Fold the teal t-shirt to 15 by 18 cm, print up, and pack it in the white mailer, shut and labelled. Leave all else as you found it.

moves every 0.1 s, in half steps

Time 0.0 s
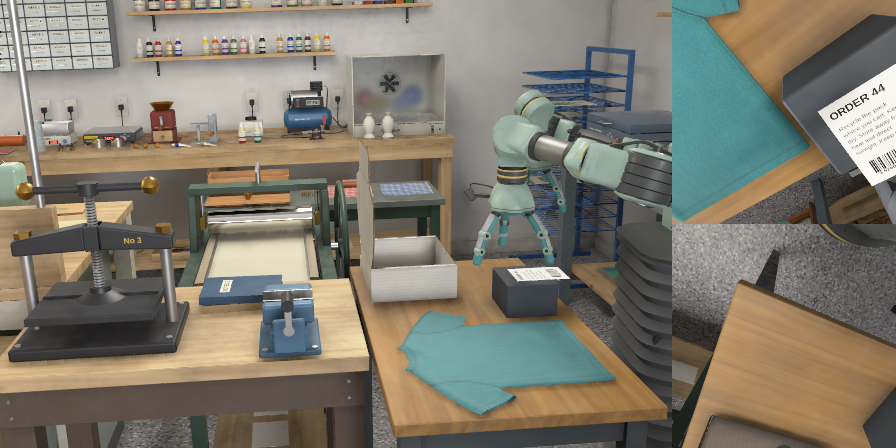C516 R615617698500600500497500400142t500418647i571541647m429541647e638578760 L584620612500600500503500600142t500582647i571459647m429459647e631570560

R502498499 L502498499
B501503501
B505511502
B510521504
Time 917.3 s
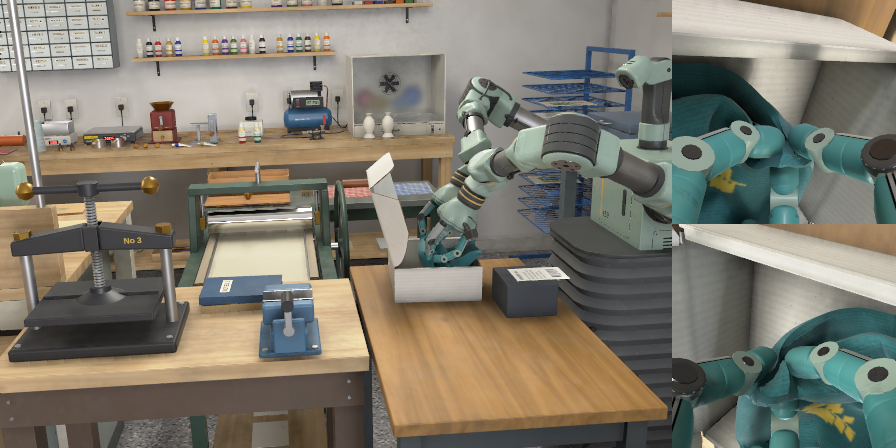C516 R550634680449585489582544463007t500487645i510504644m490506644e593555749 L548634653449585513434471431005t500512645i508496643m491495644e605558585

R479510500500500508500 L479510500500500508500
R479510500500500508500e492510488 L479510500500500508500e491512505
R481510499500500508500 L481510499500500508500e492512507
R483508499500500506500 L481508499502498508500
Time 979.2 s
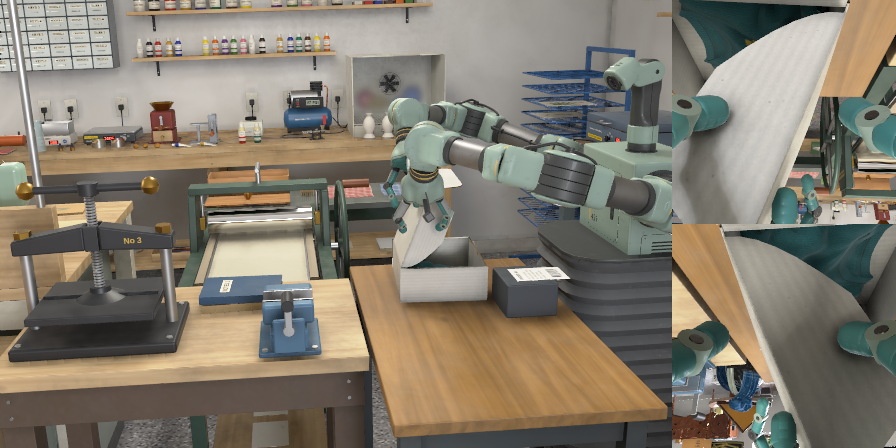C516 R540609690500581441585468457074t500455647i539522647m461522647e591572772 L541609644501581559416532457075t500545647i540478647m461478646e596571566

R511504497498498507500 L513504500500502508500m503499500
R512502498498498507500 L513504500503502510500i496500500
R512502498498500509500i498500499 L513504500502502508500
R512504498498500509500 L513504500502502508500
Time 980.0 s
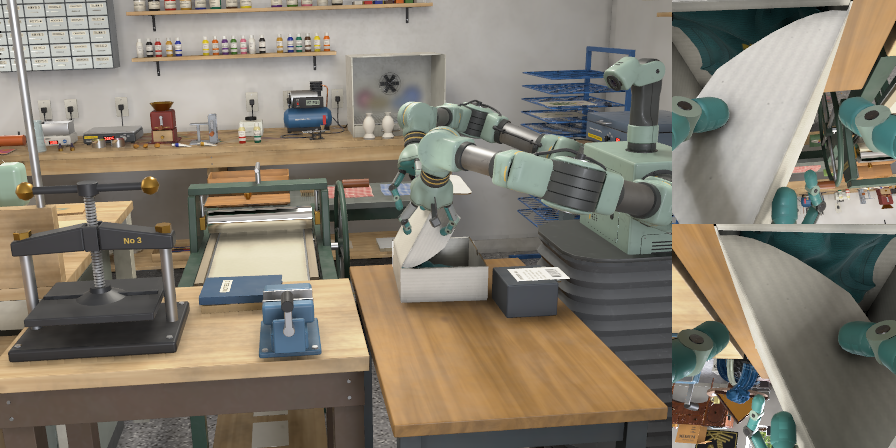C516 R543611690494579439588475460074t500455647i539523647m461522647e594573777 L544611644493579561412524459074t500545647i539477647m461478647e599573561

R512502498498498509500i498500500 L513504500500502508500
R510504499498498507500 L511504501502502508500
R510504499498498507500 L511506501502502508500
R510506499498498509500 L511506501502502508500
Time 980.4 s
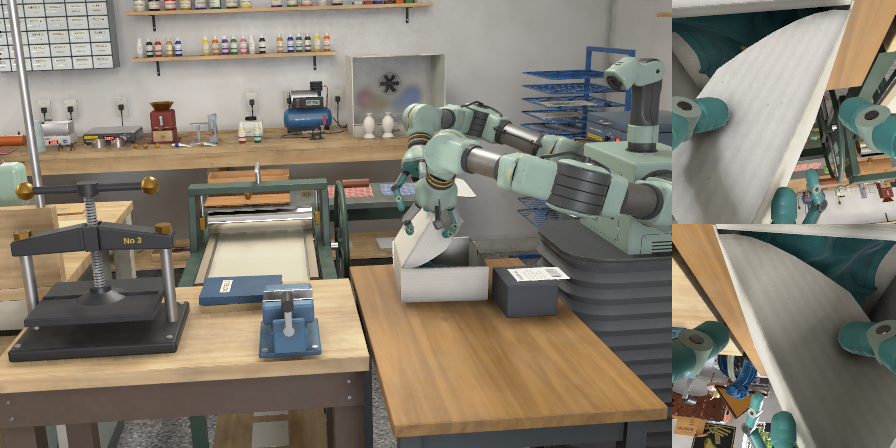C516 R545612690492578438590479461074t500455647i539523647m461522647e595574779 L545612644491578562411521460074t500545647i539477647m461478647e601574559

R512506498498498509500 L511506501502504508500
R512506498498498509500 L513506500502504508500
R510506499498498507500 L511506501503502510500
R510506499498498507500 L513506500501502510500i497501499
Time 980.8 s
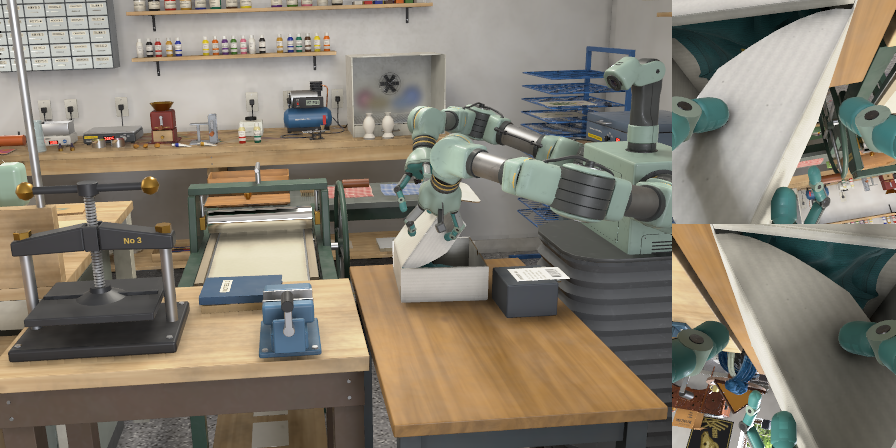C516 R546613690489577437591483462074t500455647i539523647m461522647e597576781 L547613644488577563409517462074t500545647i539477647m461477647e602575556

R510506497498498507500 L511506501500502508500
R510506497498498509500 L511506501502504508500i497502499e505502494
R510506499498496509500 L511506501502504508500e506504492
R510506499498496507500 L510506499502504508500m502498500
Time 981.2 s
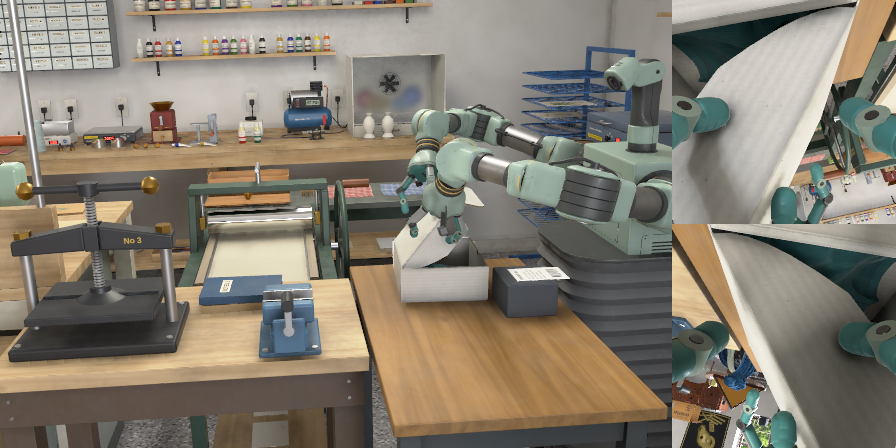C516 R548615690486576437592487464074t500455647i539523647m461522647e598577783 L548614644486576564408513464074t500545647i539478646m461478647e603576554

R510506499498496507500 L510508499502504508500i497501500
R510506497498496507500 L510508499502504508500
R510506497498496507500 L510508499502504508500
R510506497498496507500 L511508501502504506500
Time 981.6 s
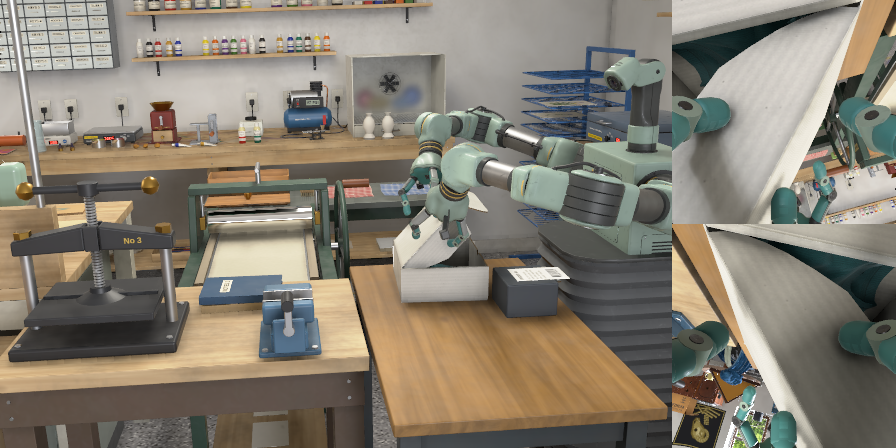C516 R549616689485575435594490467074t500455647i539523647m461522647e599579784 L549616644484574565406510466074t500545647i538478646m461477647e605577553

R510506499498496507500 L509506502502504506500
R510506499498496507500 L509506502502506506500
R508506498497496505500 L509506502502506506500i498500501
R508506498497496505500i498500499 L509508502502504506500m503499500
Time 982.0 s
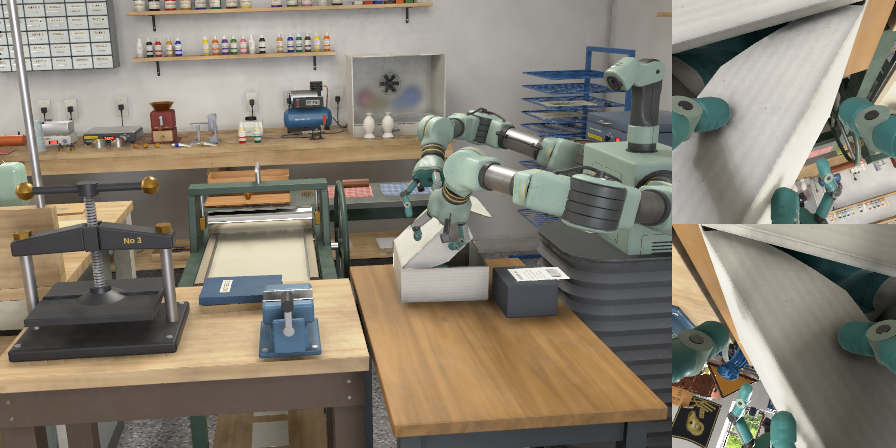C516 R550618689484573434595493469074t500455647i539523647m461522647e600580786 L550617644484573566405507469074t500545647i539478647m461477647e605579551

R508506498497496505500 L509508502502504506500
R508506498497496505500 L508508500502504506500
R508506498497496505500i497499500 L508508500502504506500i498500500
R506506498497496505500 L506508500502504506500
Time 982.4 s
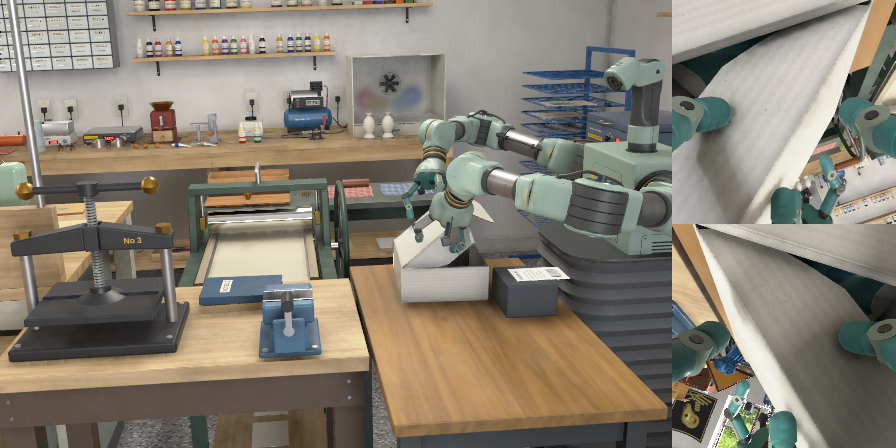C516 R551619689484572432596495472074t500455647i540522646m461522647e600582787 L551619644483572567404504471074t500545647i538478647m461477647e606580550

R506506498497496505500 L507506502502504506500
R506506498499496504500 L507506502502506506500
R508506498499496504500 L507508502502506506500i498499499m503500499
R508506498499496504500 L506508500
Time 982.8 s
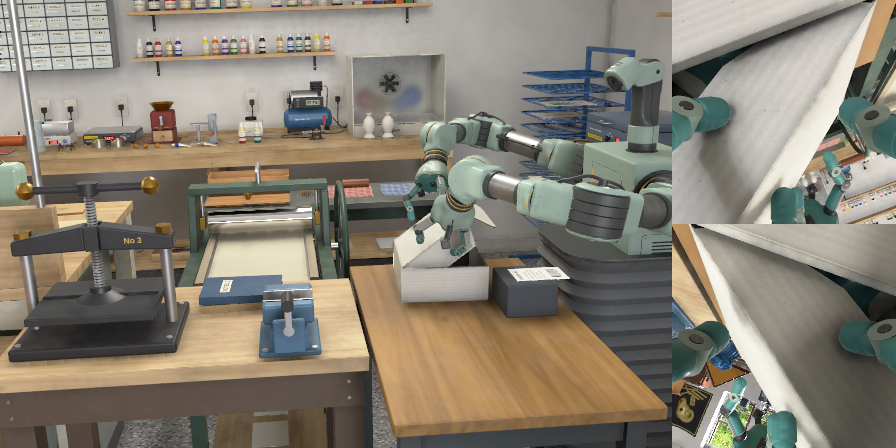C516 R552620689484571432597498474074t500455647i540522646m461522647e601583787 L552620645483571568403502474074t500545647i539478647m461477646e606582549

R506506498497496505500i496499500 L506508500501504504500
R506506498497496505500 L506506500501504504500i499499500
R506506498499496504500 L506506500502506506500
R506506498499494504500 L506506500
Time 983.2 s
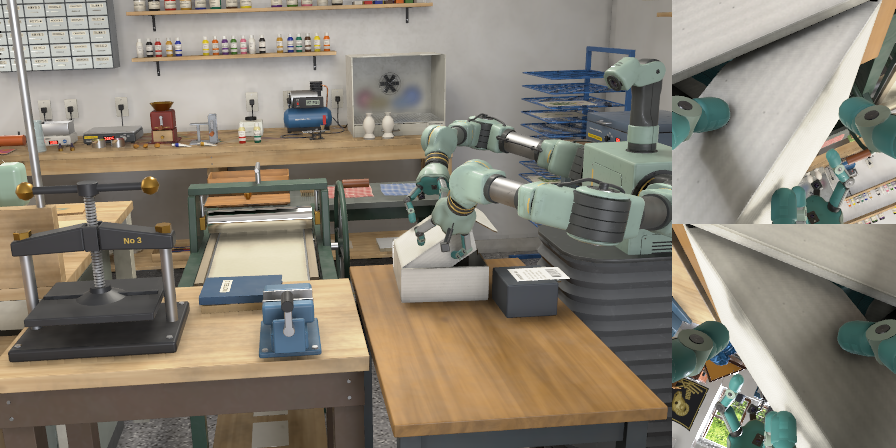C516 R552622689484570431597500477074t500455647i539522646m461522647e601584788 L553622645483570569403499477074t500545647i539478646m461477646e607583549

Ri497500500 L504504501501504504500m503500500
L504502501
hold
Lm503500501
hold
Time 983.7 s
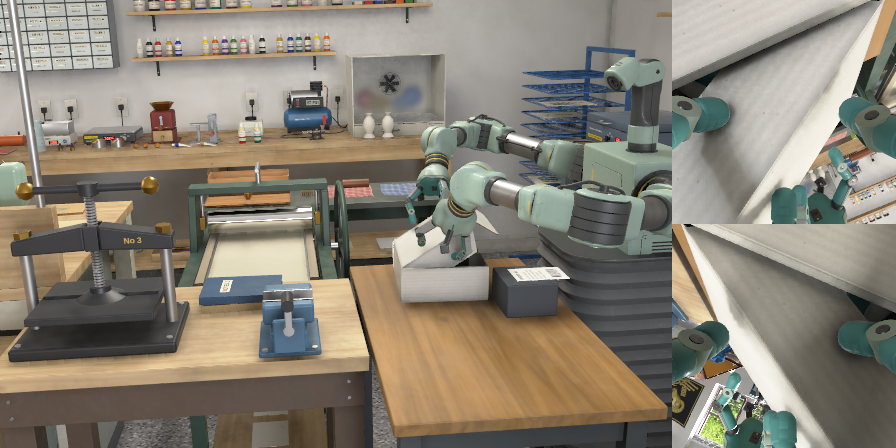C516 R553622689484570430598501479074t500455647i539522647m461522647e602585788 L553622645483570570402499478074t500545647i539478646m461478646e607584548

hold
R502496499504498501500 L500498500496502501500m503499500
R500494500508494500500i497500500 L500494500492504500500
R498490499516490499500 L496490499485510500500
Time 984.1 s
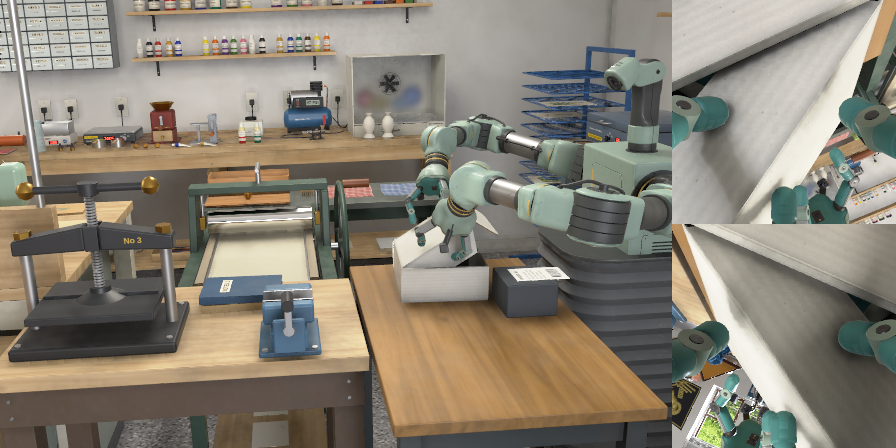C516 R553622689485571431598502480074t500455647i539523647m461522647e601584788 L553622645484571569402498479075t500545647i540477647m461478647e606584549

R496488499521486500500 L493486498479514500500
R497488497523484501500 L491484498475518501500i497500500
R498490499519486501500m500501500 L493482498471518500500
R499494498515492500500 L494480500471512500500i497501500
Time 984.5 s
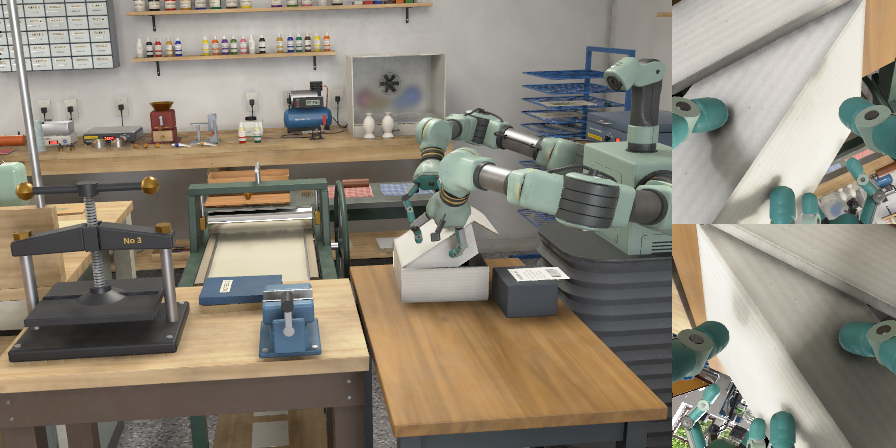C516 R552621689490579439599504489075t500455647i539523647m460522647e597579783 L551620644490579560401496489074t500545647i538476647m463477647e603577555

R502496499m501501500 L496478501470504499500i499501500m501500500
L496474501472498498500i501501500m499501500
Ri501500500m502501500 L498470501472496496500m498501500
Ri502500500 L496470501472496496500
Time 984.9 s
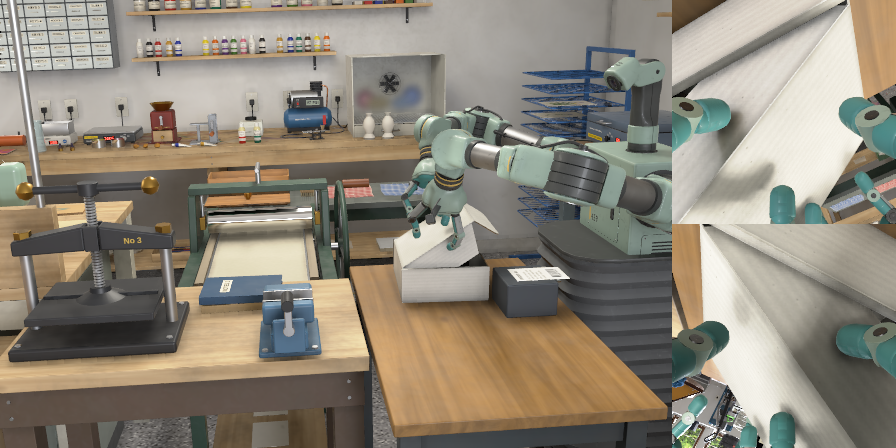C516 R552621689491581442599504490073t500455647i537522647m460522647e597578782 L550617644493589546400496491073t500545647i538478647m463478647e600568563

L497472503472496496500i501500500
Rm503502500 L497478503472496496500m499500500
L497482503474496497500t500497500i498501500m502502500
L492490507475500495500t500489500i490506500m510506500
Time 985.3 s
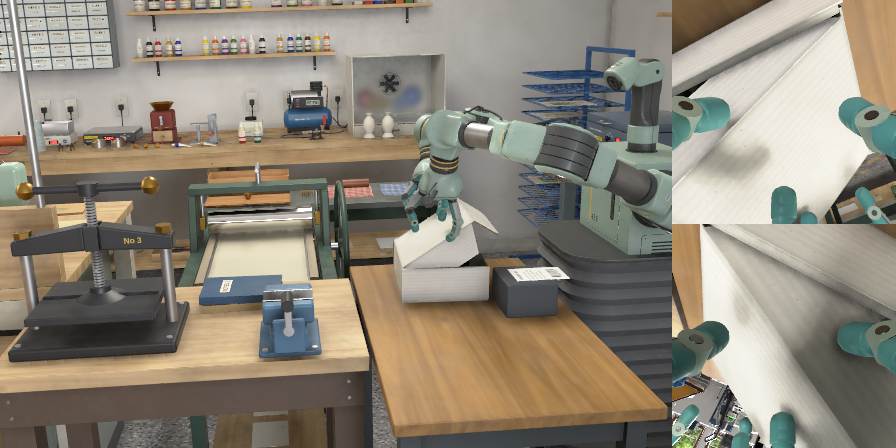C516 R552621689491581442599504490074t500455647i538522647m460522647e597578782 L549613644494595530401498489073t500545647i538478647m462478647e598559572

L485496511477504492500t500488500i490506500m511506500
L475504520476508490500t500495500i496502500m504502500
Rm503502500 L466508531478510490500t500491497i488507496m512507496
Rm504502500 L462514541478510490500t500496500i496502500m503502500
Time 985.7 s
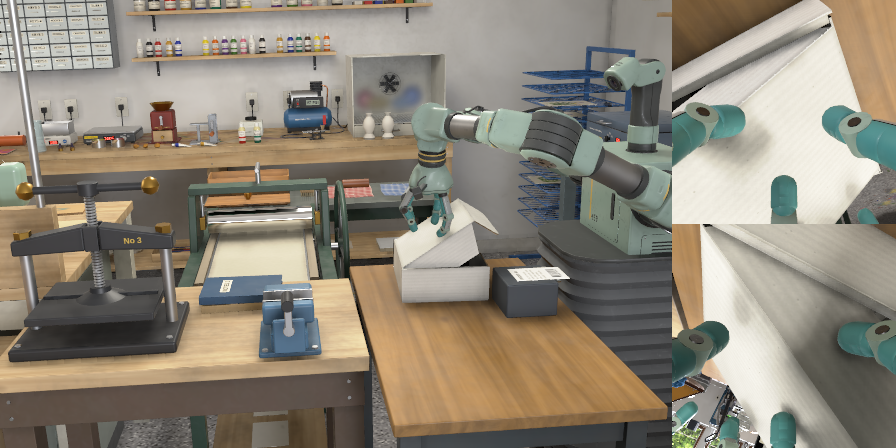C516 R552621689491581442599504490074t500455647i539522647m460522647e597578782 L545614646500599517400502493049t500533646i528484646m472484646e594556585

L460518548480510489500t500491498i489506497m512507496
L461518550481508491500t500502501i502499501m498499501
L463518549483508493500t500502501
L472518544486506496500
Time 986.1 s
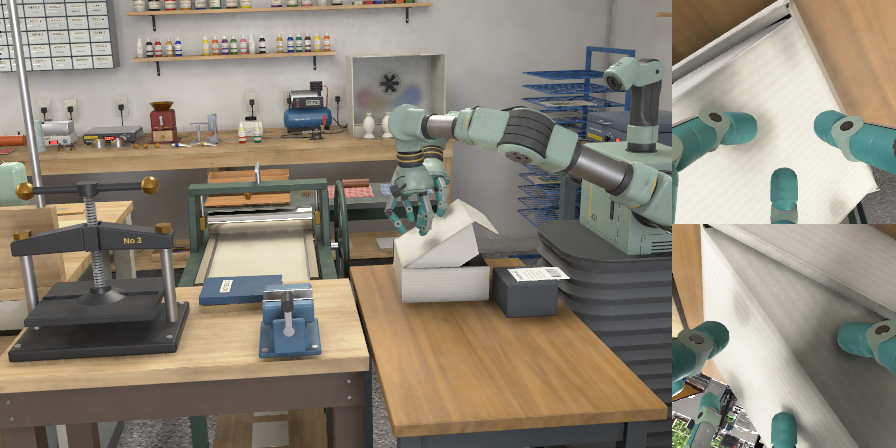C516 R551621689491581442599504490074t500455647i539522647m460523647e597578782 L538617654508600505400508497041t500530646i524486646m476486646e588558606

Rm504501499 L482516539489506497500i502499501
L493514531493504496500
Rm504501499 L501514525496502495500
L506512519
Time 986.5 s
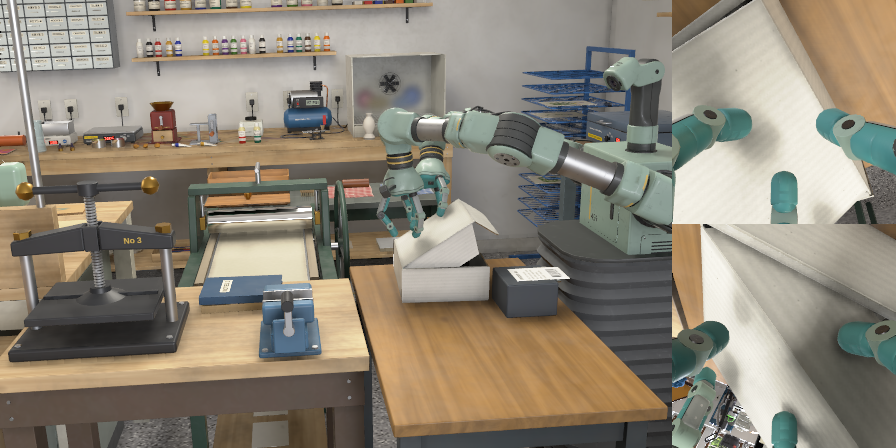C516 R552621689491581442599504490073t500455647i539522647m462523646e597578782 L535620661511599500401511500045t500531647i527485646m474485646e587562619

Rm503501500 L510512518501500496500
L511510515
L513510515
L514510511499500498500
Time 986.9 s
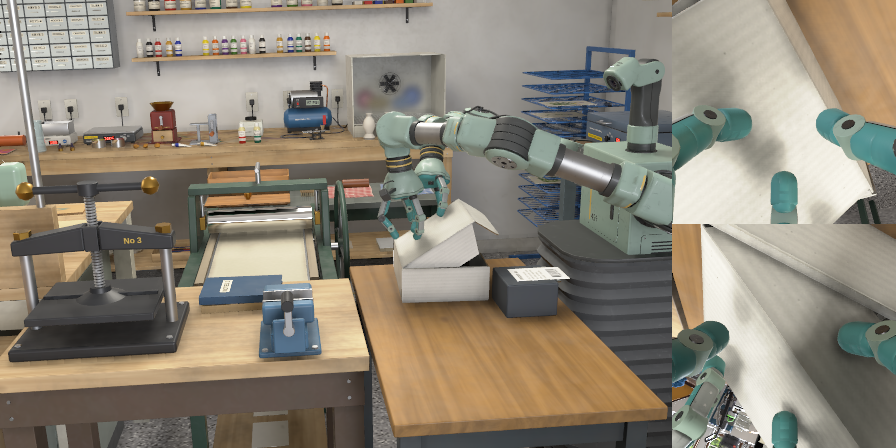C516 R552621689491581442599504490073t500455647i539522647m462523646e597578782 L536622664513599500401513500045t500531647i527485646m474485646e586564622

Rm502501501 L512508507
L511506503
L510506499
L510506497
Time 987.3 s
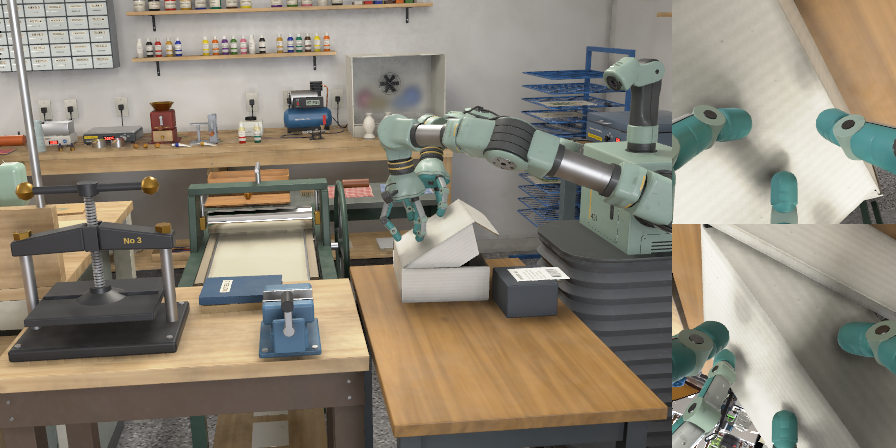C516 R552621690491581442599504490073t500455647i539522647m462523647e597578782 L538624665514599500401514500045t500531647i527485646m474485646e586565622

L508504498
L508502498
Rm501501500 L506502498
hold
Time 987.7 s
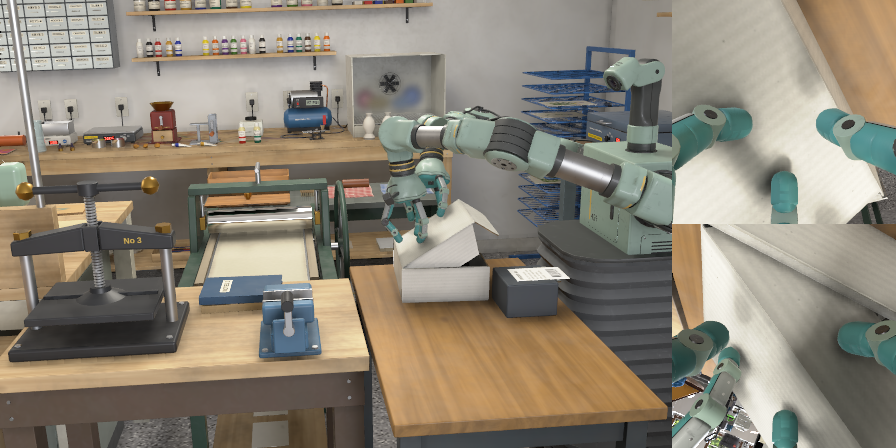C516 R552621689491581442599504490073t500455647i539522647m462523647e597578782 L538625665514599500401514500045t500531647i526485646m474486646e586565621

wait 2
Rm500500499 Lm499499501
R501498496
Rm499500500
Lm499498501
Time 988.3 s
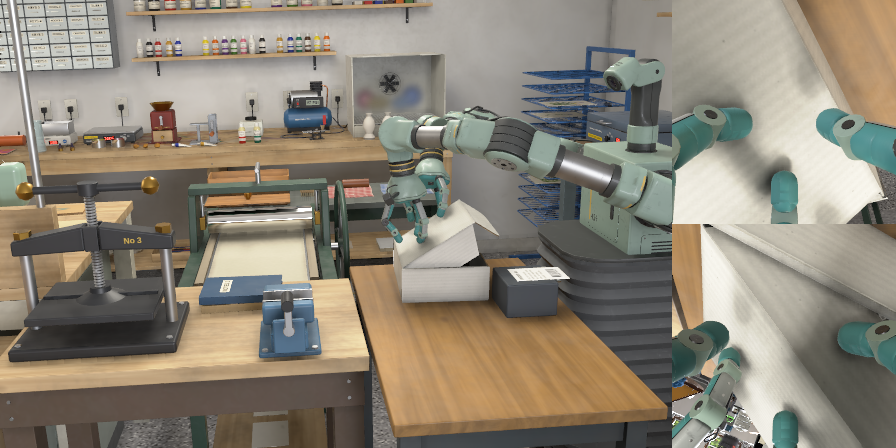C516 R551621689491581442599504490074t500455647i539522647m461523647e596578781 L538625665514599500401514500045t500531647i526485646m474485646e586565621

Li500499501
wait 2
R501496498502498499500 Li500499500m498498501
R499494498504496501500
R496490499509494502500
R494486502513492500500
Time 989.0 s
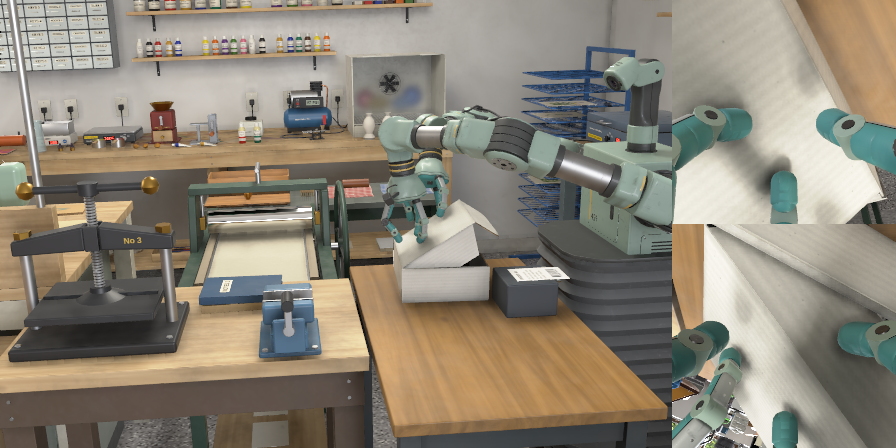C516 R551621689492582443600504492074t500455647i539522647m461523647e596577780 L538625665514599500401514500045t500531647i526485647m474485647e586565621

R494484502515490500500
R496482501516490499500t500496500i504502500m496501500
R501478502519494501500t500491500i508505500m492504500
R507472504519498501500
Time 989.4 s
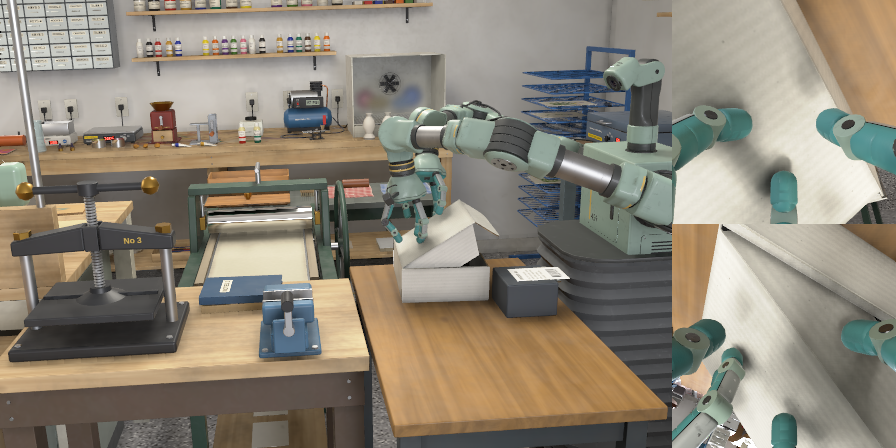C516 R550618690495587451600504498082t500451647i542524647m458524647e594572776 L538625665514599500401514500045t500531647i526485647m474485647e586565621

R516468504520502502500
R522464504520502502500i502501500
R528460502521502502500
R532458503523502499500 Lm497498500
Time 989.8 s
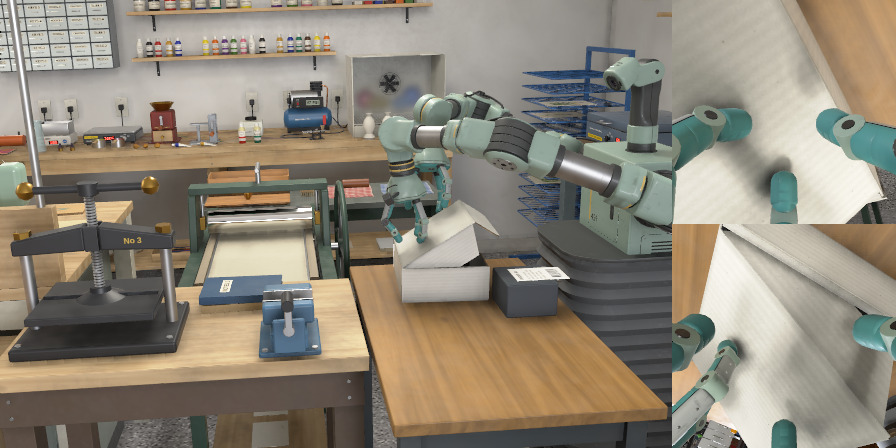C516 R553613691494592461600506498091t500446647i546527647m454527647e595565773 L538625665514599500401514500045t500531647i526485647m474485647e586565621

R536460502523504499500
R538464501523502501500e511448474
R537472499521502502500e511452474 L506500498i501499500m498498501
R537478497520502502500
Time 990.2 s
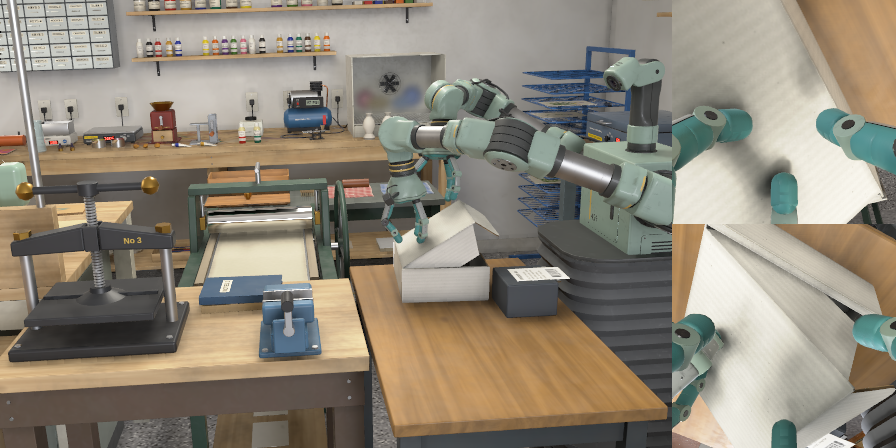C516 R558607692492596474600507497091t500446647i546527647m454527647e597556769 L538625665514599500401514500045t500531647i526485646m473485646e586565621

R535488491518502503500
R537494485515500508500
R538496474514500511500
R541498464512500511500
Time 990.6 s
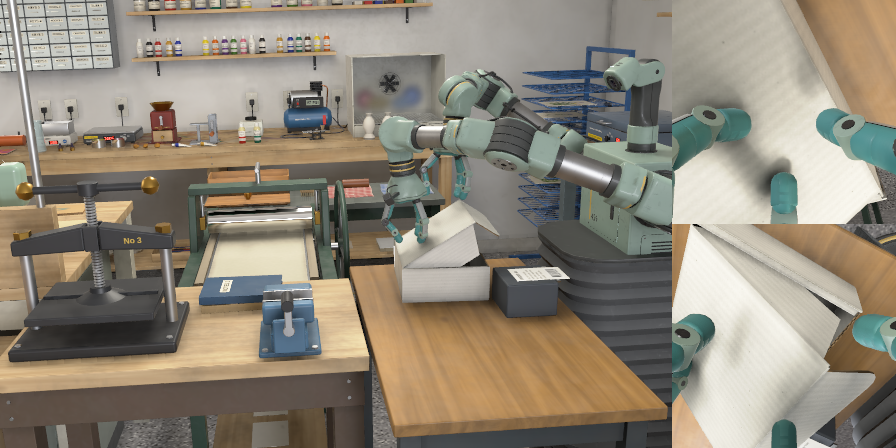C516 R564606691488598483599511497091t500446647i546527647m454527647e598550765 L538625665514599500401514500046t500531647i527484646m473485646e586565621

R543498456512500511500
R543500449512500511500 Li500500501m499498501
R542500446512500511500
R539498442512500511500
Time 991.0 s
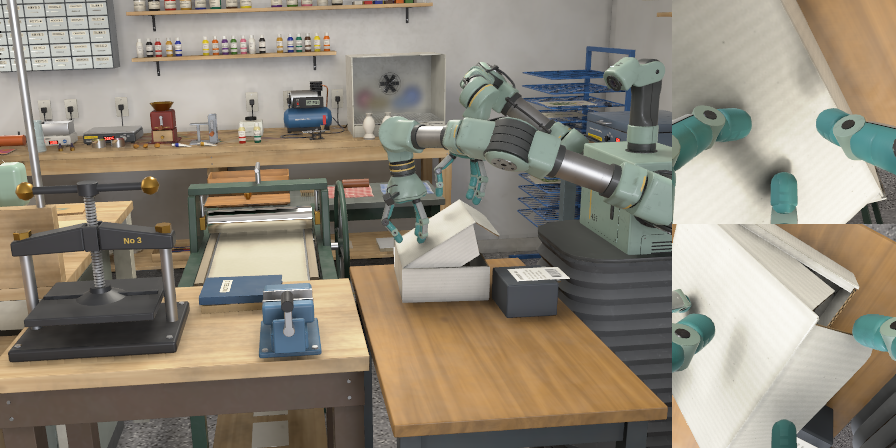C516 R571606683482598490598518498091t500446647i546527647m454527647e597545757 L538625665514599500401514500046t500531647i526484647m473485647e586565621

R535498443512498511500 Lm499498501
R530500447512498511500 Li501500500
R523502453510500512500
R516502462509500510500
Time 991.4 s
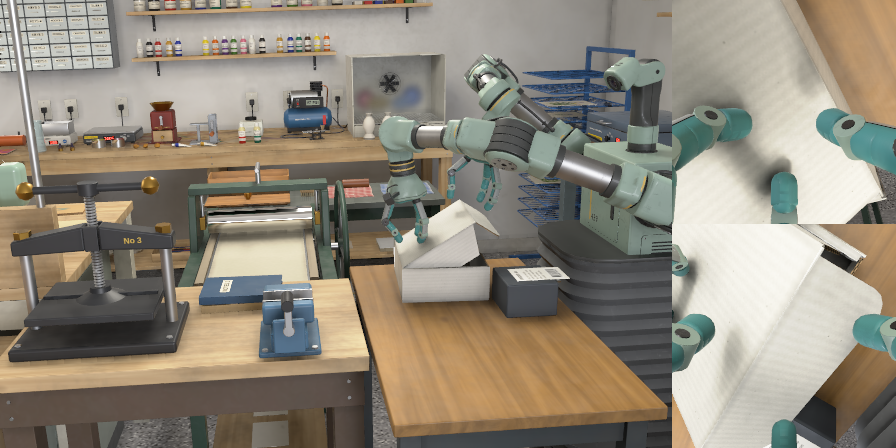C516 R576606675475597497597525500091t500446647i546527647m454527647e597539746 L538625665514599500401514500046t500531647i526485647m473485647e586565621

R509504468506500500500
R501506475503500491500 Lm500498501
R495512476501500483500
R490514480500500479500
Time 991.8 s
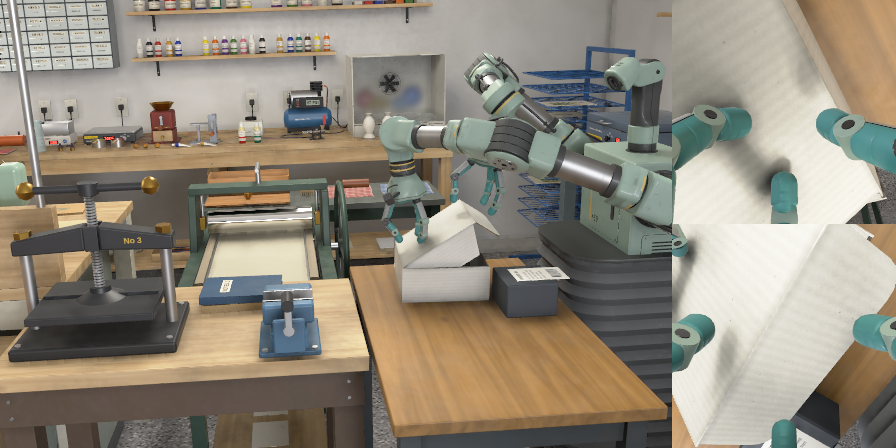C516 R577608670478597500597522501091t500446647i546527647m454527647e595539739 L538625665514599500401514500046t500531647i527485647m473485647e586565621

R488518483500500479500
R489516485499500482500
R492514488498500488500
R495508491500500492500
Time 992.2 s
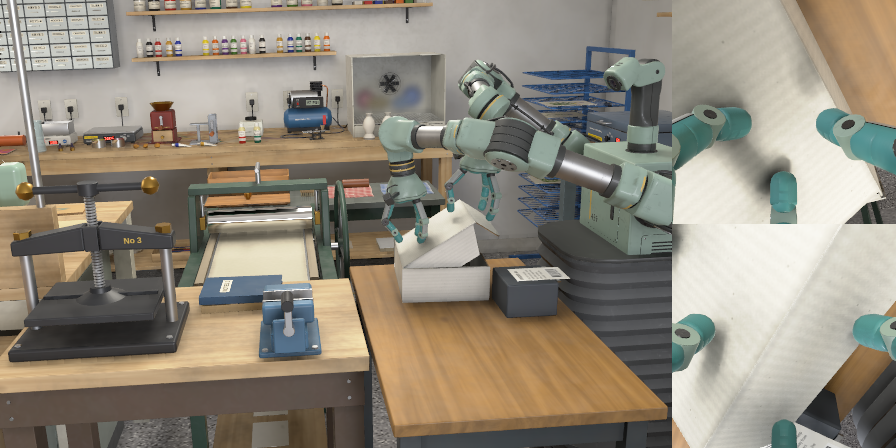C516 R575611667489599500599511501091t500446647i546527647m454527647e591543736 L538625665514599500401514500046t500531647i527485647m474484647e586565621

R499504496
hold
hold
Lm499499500
hold
hold
Li499500500
hold
hold
Lm500499500
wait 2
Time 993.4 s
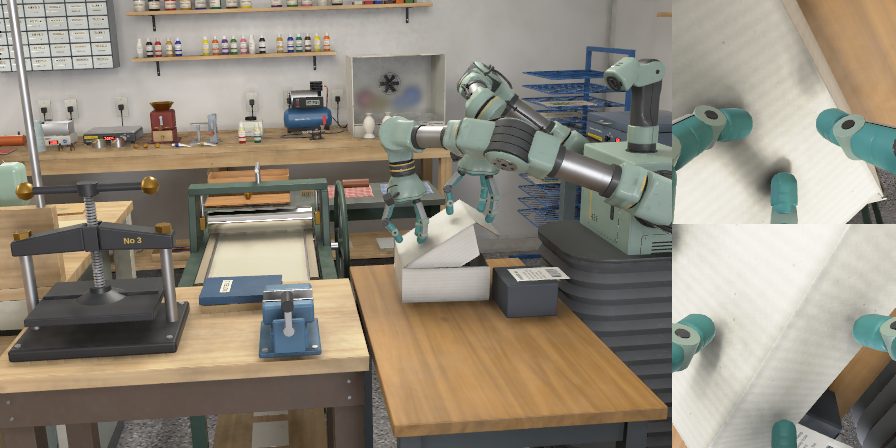C516 R574612667491600500600509501091t500446647i546527647m454527647e590544736 L538625665514599500401514500045t500531647i526485647m473485646e586565621

R502500499
R502502499
R502504499500498500500
R500504500 Li501500500m501499501
R500504500
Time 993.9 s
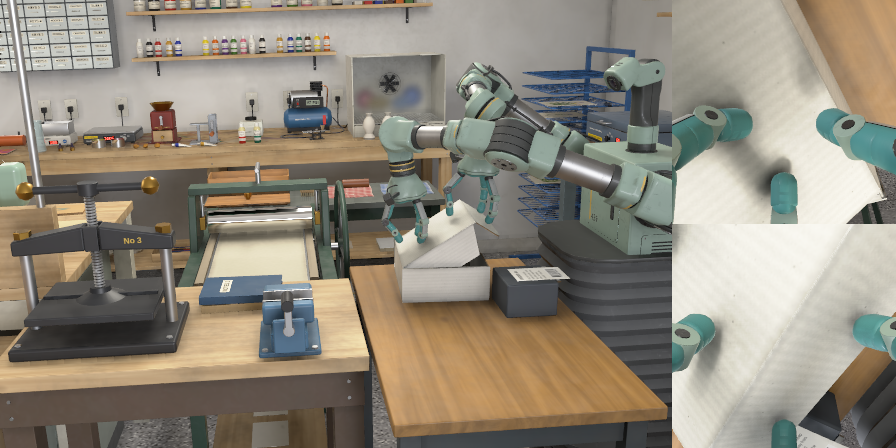C516 R574612667491600500600509501091t500446647i546527647m454527647e590544736 L538625665514599500401514500045t500531647i526485647m473485646e586565621

R500504500501500502500
R502504499501500504500
R501504498
R499506498500500506500
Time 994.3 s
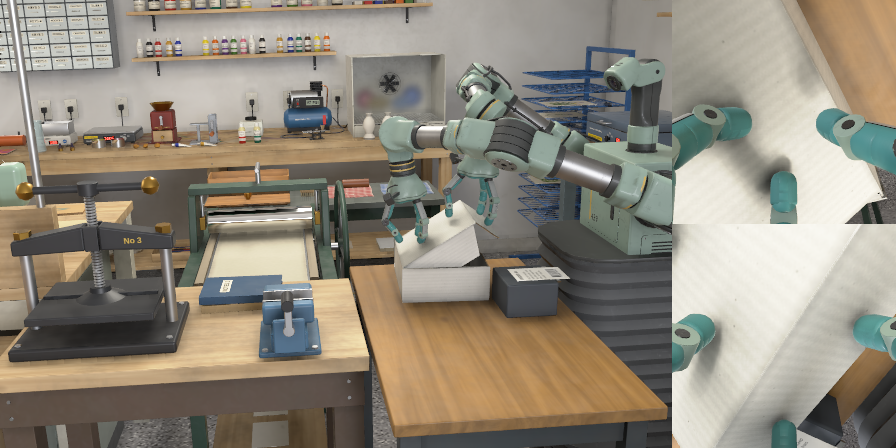C516 R574613667489599500599511501092t500446647i546527647m454527647e589545736 L538625665514599500401514500045t500531647i527485647m474485647e586565621

R499506498500500506500
R499508498500500508500 L506502498
R499508498500500506500
R499508498500500506500 Lm500499500
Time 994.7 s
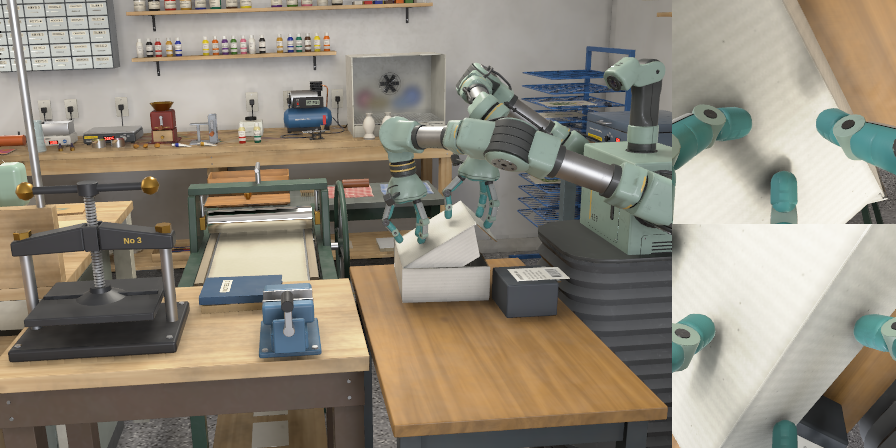C516 R573615667485599500599515501092t500446647i547528647m454528647e589545736 L539625665514599500401514500045t500531647i527485647m474485647e586565621

R498508499500500506500i500499500
R498508499500500506500
R498508499500500506500m499499500
R498508499i500498500 L506502498
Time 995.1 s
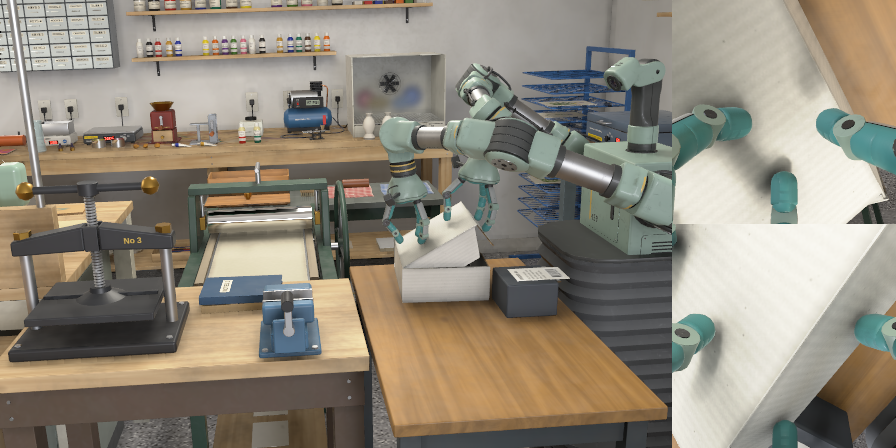C516 R573617667482598500598518501092t500446647i547528647m454528647e589545736 L539625665514599500401514500045t500531647i527485647m474485647e586565620

R498506499499500504500
R498506499
R496506499501500504500 Li499499500m500498500
R496506499m499499500
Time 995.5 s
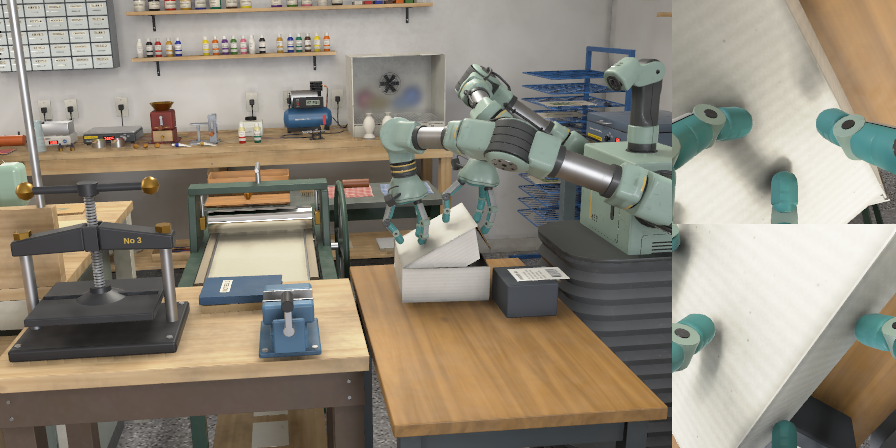C516 R572618667480598500598520501093t500446647i547528647m453527647e589545735 L539626665514599500401514500045t500531647i527485647m474485646e586565620

R496506499501500502500
R498506499m500498500
R496504499i499498500 L506500498
R496504499
